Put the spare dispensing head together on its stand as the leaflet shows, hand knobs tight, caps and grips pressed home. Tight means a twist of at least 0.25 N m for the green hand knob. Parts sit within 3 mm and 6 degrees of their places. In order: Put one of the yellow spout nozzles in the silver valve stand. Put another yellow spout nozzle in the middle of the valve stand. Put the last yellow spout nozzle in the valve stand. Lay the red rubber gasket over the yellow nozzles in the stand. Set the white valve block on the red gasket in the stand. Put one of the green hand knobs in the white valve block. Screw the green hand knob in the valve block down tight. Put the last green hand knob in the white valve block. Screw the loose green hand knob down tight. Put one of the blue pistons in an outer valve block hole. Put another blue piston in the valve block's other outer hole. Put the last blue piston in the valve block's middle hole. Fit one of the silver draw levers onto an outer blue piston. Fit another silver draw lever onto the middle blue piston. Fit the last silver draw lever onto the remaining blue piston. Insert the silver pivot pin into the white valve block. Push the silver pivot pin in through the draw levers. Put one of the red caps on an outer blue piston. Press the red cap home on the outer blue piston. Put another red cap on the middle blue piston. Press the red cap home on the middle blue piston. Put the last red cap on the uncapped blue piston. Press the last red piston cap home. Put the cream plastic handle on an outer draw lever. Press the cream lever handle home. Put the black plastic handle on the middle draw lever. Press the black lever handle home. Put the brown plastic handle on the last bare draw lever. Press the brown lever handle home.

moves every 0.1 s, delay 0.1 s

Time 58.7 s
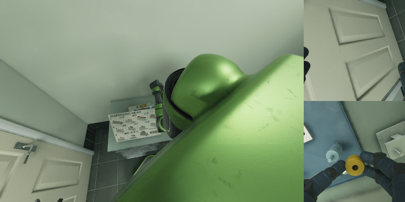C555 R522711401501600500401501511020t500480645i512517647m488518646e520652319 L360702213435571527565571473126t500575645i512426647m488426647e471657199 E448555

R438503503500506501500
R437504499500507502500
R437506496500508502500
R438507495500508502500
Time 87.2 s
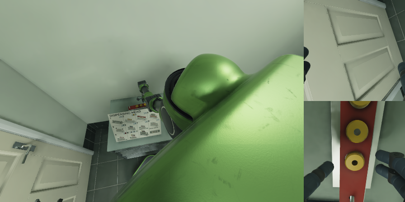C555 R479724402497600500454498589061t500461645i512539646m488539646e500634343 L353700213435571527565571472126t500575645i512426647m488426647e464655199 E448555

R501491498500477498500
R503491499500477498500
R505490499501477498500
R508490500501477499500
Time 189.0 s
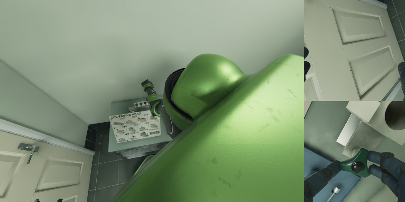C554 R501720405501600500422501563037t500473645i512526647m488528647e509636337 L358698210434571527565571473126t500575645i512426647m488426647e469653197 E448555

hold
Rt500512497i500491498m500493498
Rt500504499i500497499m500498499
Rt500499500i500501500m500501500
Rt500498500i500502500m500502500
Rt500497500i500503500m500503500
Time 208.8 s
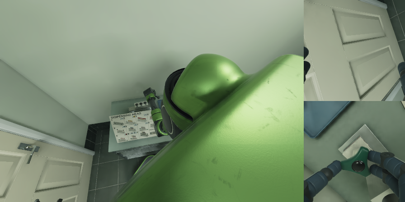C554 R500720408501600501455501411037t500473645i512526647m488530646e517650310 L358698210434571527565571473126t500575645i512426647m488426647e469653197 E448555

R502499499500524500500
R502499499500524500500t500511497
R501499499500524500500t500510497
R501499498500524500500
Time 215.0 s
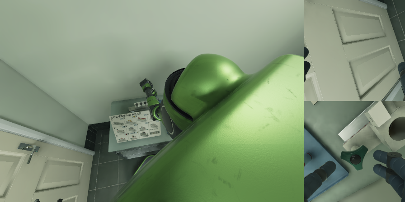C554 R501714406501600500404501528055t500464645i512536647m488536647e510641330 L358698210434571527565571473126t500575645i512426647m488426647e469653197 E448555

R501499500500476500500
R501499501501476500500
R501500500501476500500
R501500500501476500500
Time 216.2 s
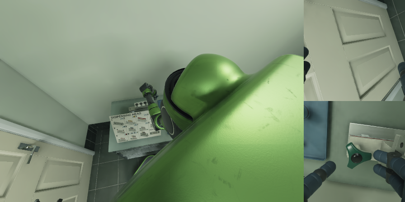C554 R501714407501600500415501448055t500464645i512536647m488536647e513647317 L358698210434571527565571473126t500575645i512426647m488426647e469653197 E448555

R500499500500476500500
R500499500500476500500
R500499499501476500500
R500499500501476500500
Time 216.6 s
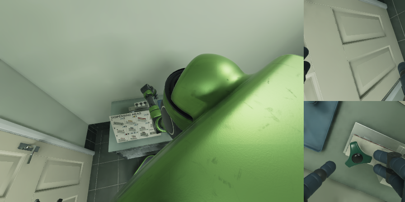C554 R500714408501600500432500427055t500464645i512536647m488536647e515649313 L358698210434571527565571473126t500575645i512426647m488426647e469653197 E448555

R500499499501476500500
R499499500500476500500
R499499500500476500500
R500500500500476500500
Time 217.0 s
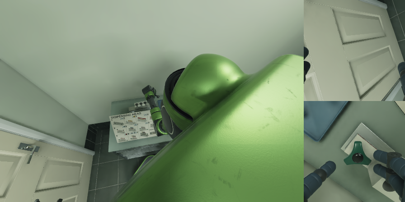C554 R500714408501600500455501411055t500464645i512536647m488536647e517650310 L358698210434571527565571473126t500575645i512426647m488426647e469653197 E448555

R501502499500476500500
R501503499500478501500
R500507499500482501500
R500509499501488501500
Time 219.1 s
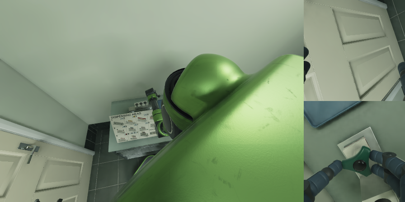C554 R500720408501600500484500401038t500475645i512529647m488532647e518651308 L358698210434571527565571473126t500575645i512426647m488426647e469653197 E448555

Rt500515495i500484496m500486497
hold
hold
R501499499501503500500
R502499499501506500500
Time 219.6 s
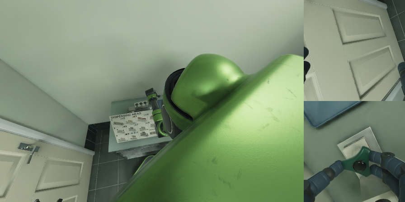C554 R500720408501600500484500401034t500477645i512527646m488529646e518651308 L358698210434571527565571473126t500575645i512426647m488426647e469653197 E448555

R502499499501512500500
R502499499500518500500
R502498499500522500500
R502498498500524500500t500514495m500489497
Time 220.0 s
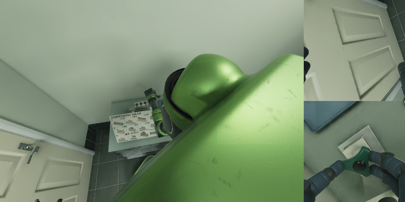C554 R500720408500600500467500405030t500478644i512524646m488528646e518650309 L358698210434571527565571473126t500575645i512426647m488426647e469653197 E448555

R501498498500524500500
R501498498500524500500
R501498498500524500500
R501498497500524500500
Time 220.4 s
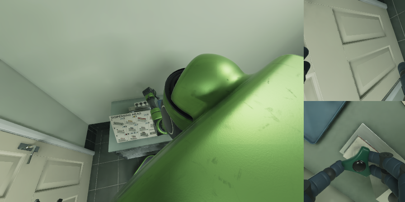C554 R500720408500600500443500418030t500478644i512524646m488527646e516649311 L358698210434571527565571473126t500575645i512426647m488426647e469653197 E448555

R501498497500524500500
R500498497500524500500
R500498497500524500500
R500498497500524500500
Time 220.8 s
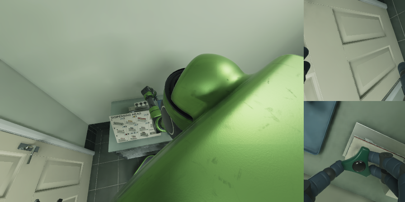C554 R501720407500600500423500436030t500478644i512524646m488527646e514648315 L358698210434571527565571473126t500575645i512426647m488426647e469653197 E448555

R500498497500524500500
R500498497500524500500
R499498497500520500500
R499498498500514500500
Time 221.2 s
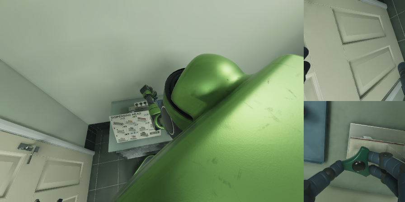C554 R501720407501600501409501458030t500478645i512524646m488527646e512646319 L358698210434571527565571473126t500575645i512426647m488426647e469653197 E448555

hold
hold
R499498498500501500500
hold
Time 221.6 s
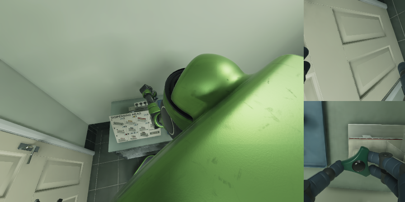C554 R501720407501600501407501464030t500478645i512524646m488527646e512646320 L358698210434571527565571473126t500575645i512426647m488426647e469653197 E448555

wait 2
R499498498500503501500
R499498498500506501500
R499498498500512500500
R499497498500517500500
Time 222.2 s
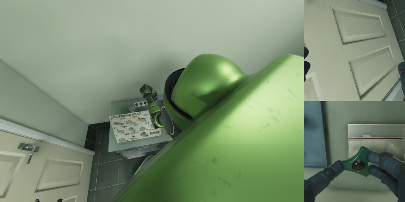C554 R501720407501600500405501468030t500478645i512524646m488527646e512645321 L358698210434571527565571473126t500575645i512426647m488426647e469653197 E448555

R498497497500522500500
R498498497500524501500
R498498498500524501500
R498497498500524501500
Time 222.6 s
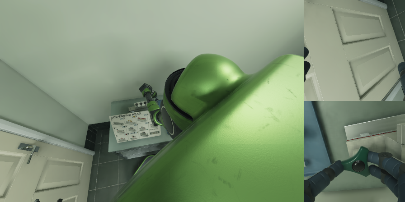C554 R501720406501600501400501491030t500477645i512523646m488527646e510643326 L358698210434571527565571473126t500575645i512426647m488426647e469653197 E448555

R499498498500524500500
R498498498500524500500
R498498498500525501500
R498498498500525501500
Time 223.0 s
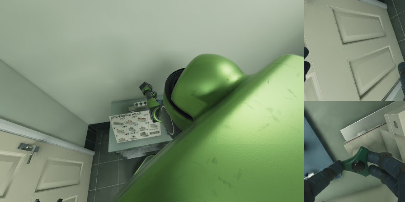C554 R501720406501600500402501518030t500477645i512523646m488527646e509640331 L358698210434571527565571473126t500575645i512426647m488426647e468653197 E448555

R498498497500525501500
R497498497500524501500
R497498497500524501500i500492498m500492498
R497498498500524501500
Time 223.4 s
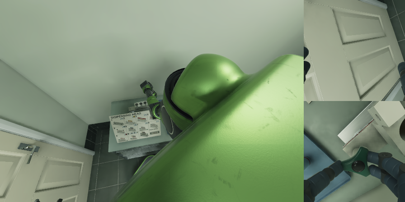C554 R501720406501600500410501544030t500477645i512523646m488527646e509638335 L358698210434571527565571473126t500575645i512426647m488426647e468653197 E448555

R497498498500520501500
R497498498500514501500
R497498498500508501500
hold
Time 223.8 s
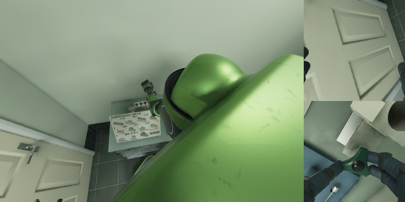C554 R501720405501600500421501561030t500477645i512523646m488527646e509636338 L358698210434571527565571473126t500575645i512426647m488426647e468653197 E448555

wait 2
Rt500511497i500494499m500493499
Rt500504499i500498500m500498500
Rt500499500i500501500m500501500
Rt500498500i500502500m500502500
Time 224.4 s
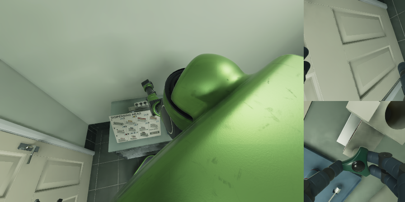C554 R501720405501600500422501563033t500476645i512523646m488528646e509636338 L358698210434571527565571473126t500575645i512426647m488426647e468653197 E448555

Rt500497500i500504500m500503500
Rt500497500i500505500m500505500
Rt500490500i500509500m500508500
Rt500488500i500508500m500505500
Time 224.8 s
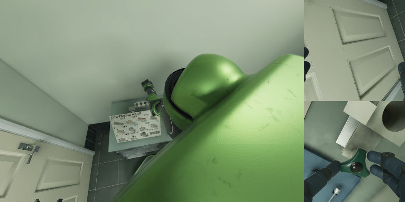C554 R501720405501600500422500563043t500470645i512529646m488532646e509636338 L358698210434571527565571473126t500575645i512426647m488426647e469653197 E448555

Rt500491500i500506500
R501499499t500497500i500504500
R501498499
R501494499t500501500
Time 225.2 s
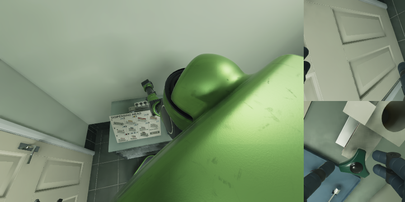C554 R501720405500600500422500563055t500462645i512535646m488535646e509636338 L358698210434571527565571473126t500575645i512426647m488426647e469653197 E448555

R500490499
R500487499
R499486499500499500500
R500488499500494500500
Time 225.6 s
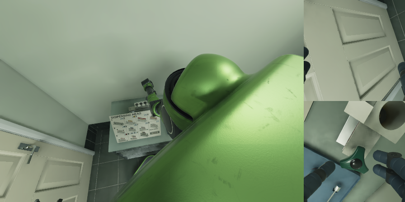C554 R501717406500600500422500563055t500463645i512535646m488535646e510637336 L358698210434571527565571473126t500575645i512426647m488426647e469653197 E448555

R501490499500488500500
R501494500500482500500
R501496500500478500500
R501497500500476500500
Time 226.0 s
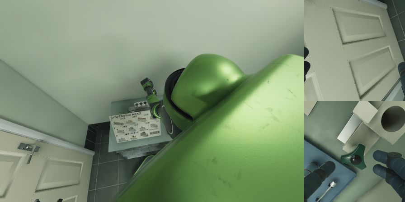C554 R501714406500600500413500549055t500463645i512535646m488535646e510639334 L358698210434571527565571473126t500575645i512426647m488426647e469653197 E448555

R501499500500476500500
R501499500500476499500
R501498500500476499500
R501499499500476499500
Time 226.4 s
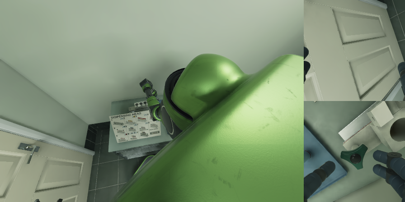C554 R501714406501600500403501524055t500463645i512535646m488535646e510641330 L358698210434571527565571473126t500575645i512426647m488426647e469653197 E448555

R500499500500476500500
R500499500501476500500
R500499500501476500500
R500499500501476500500
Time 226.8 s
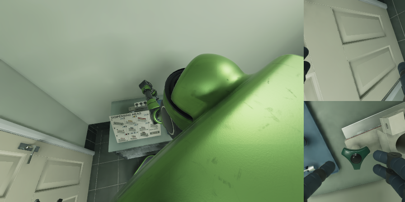C554 R501714407501600500400501496055t500463645i512535646m488535646e511643325 L358698210434571527565571473126t500575645i512426647m488426647e469653197 E448555

R501499500500476500500
R501499500500475500500
R501500500500475500500
R501500499500476500500
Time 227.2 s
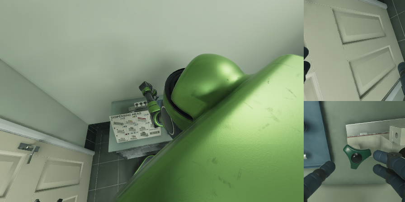C554 R501714407501600500405501469055t500463645i512535646m488535646e512646321 L358698210434571527565571473126t500575645i512426647m488426647e469653197 E448555

R501499499500476500500
R500499499501476500500
R500499500501476500500
R500500500501476500500
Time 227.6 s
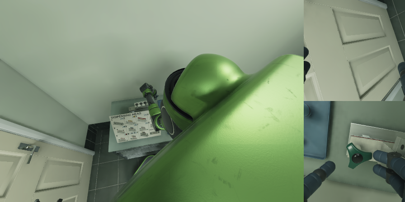C554 R501714407501600500417501444055t500463645i512535646m488535646e514648316 L358698210434571527565571473126t500575645i512426647m488426647e469653197 E448555

R500499500500476500500
R500499500500476500500
R500498500500476500500
R500499499500476500500
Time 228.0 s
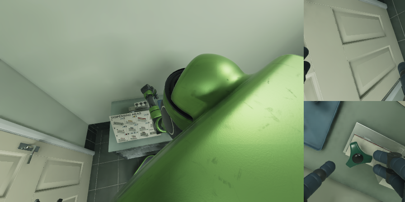C554 R501714408501600500435501424055t500463645i512535646m488535646e515649312 L358698210434571527565571473126t500575645i512426647m488426647e469653197 E448555

R499499498500476500500
R499499499501476500500
R499499499501476500500
R500501500500476501500
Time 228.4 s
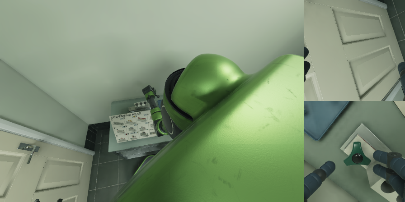C554 R500714407501600500458501409055t500463645i512535646m488535646e517650309 L358698210434571527565571473126t500575645i512426647m488426647e469653197 E448555

R500502500500477501500
R500505500500481500500
R500507500500485500500
R501509500
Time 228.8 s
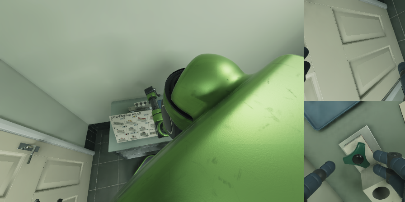C554 R500716408501600500480500402055t500463645i512535646m488535646e518651307 L358698210434571527565571473126t500575645i512426647m488426647e469653197 E448555

R501510500
R501510500
R500509499
R500507499
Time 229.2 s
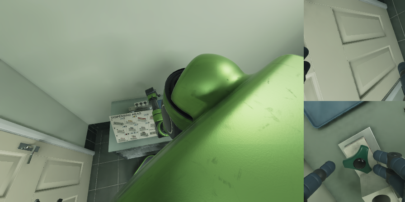C554 R500719408501600500484500401055t500463645i512535646m488535646e518651308 L358698210434571527565571473126t500575645i512426647m488426647e469653197 E448555

R500503499
hold
Rt500504500i500496500m500496500
Rt500505500
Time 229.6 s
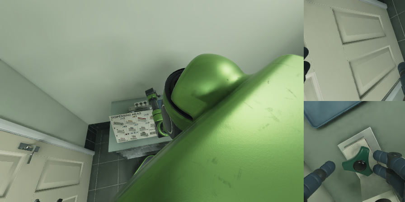C554 R500720408501600500484500401054t500463645i512535646m488535646e518651308 L358698210434571527565571473126t500575645i512426647m488426647e469653197 E448555

Ri500496500
Rt500505500i500496500m500501500
Rt500505500i500496500
Ri500496500
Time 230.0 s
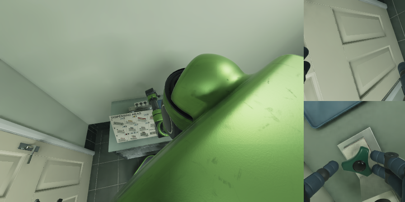C554 R500720408501600500484500401045t500470645i512530646m488534646e518651308 L358698210434571527565571473126t500575645i512426647m488426647e469653197 E448555

Rt500504500i500496500
Rt500504500i500496500
Rt500504500i500501500
Rt500504500
Rt500504499i500496499m500496500
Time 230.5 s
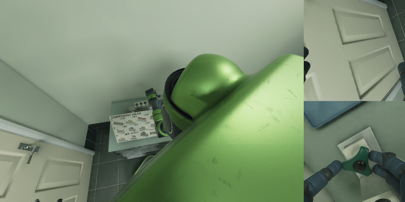C554 R500720408501600500484500401039t500475645i512529646m488534646e518651308 L358698210434571527565571473126t500575645i512426647m488426647e469653197 E448555

Rt500512496i500488498m500489499
Rt500521492i500482496m500482497
Rt500522491i500481495m500482496
Rt500523491i500481495m500482496
Rm500482496
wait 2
R500499498501502500500
R500498498501506500500
R501499498501513500500
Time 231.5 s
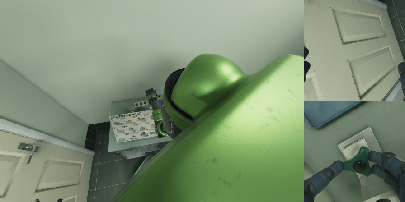C554 R500720408501600500482500402036t500476645i512527646m488532646e518651308 L358698210434571527565571473126t500575645i512426647m488426647e469653197 E448555

R501499498500519500500
R501499498500523500500
R501499498500525500500
R501499498501526500500
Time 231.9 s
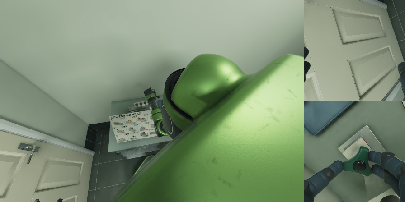C554 R500720408501600500461500408036t500476645i512527646m488532646e517650310 L358698210434571527565571473126t500575645i512426647m488426647e469653197 E448555

R501499497501526500500
R501499497501522500500
R500498497500516500500
R500498498500510500500
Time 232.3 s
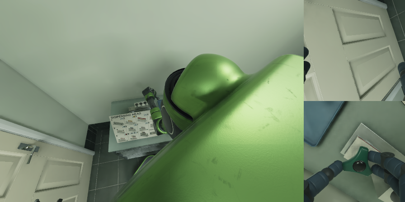C554 R500720408500600500440500420036t500476645i512526646m488532646e516649312 L358698210434571527565571473126t500575645i512426647m488426647e469653197 E448555

hold
hold
hold
hold
hold
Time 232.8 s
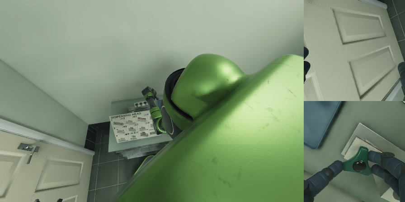C554 R501720407500600500438500422036t500476645i512526646m488532646e515649312 L358698210434571527565571473126t500575645i512426647m488426647e469653197 E448555

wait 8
R499498498500504500500
R500498498500508500500t500525490i500481494m500480495
R500498498501514500500i500480494m500479495
R500499497501519500500
R500499497501519500500
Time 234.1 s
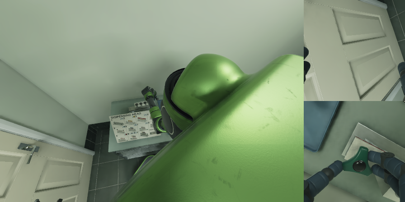C554 R501720407500600500429500429036t500476645i512526646m488532646e515649314 L358698210434571527565571473126t500575645i512426647m488426647e469653197 E448555

R500499498500516500500
hold
R500499498500506500500
hold
